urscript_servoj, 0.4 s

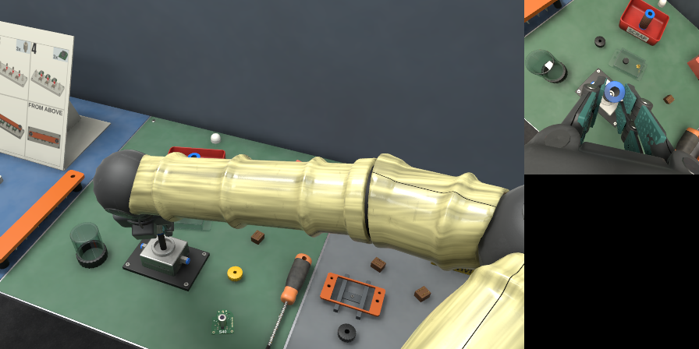R joints 114 42 66 122 -108 -63 -106, 722 -82 953, 49 11 -87, 20 -98 -1, 27. Torso joints 576. Camera 156 -339 1613, 72 9 -68, 12 -99 -1
servoj([1.9862, 0.7317, 1.1475, 2.1228, -1.8920, -1.0950, -1.8503])
rq_move(194)
set_torso([0.576])

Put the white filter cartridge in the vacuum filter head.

servoj([1.9759, 0.7282, 1.1356, 2.1231, -1.9121, -1.0847, -1.8388])
rq_move(255)
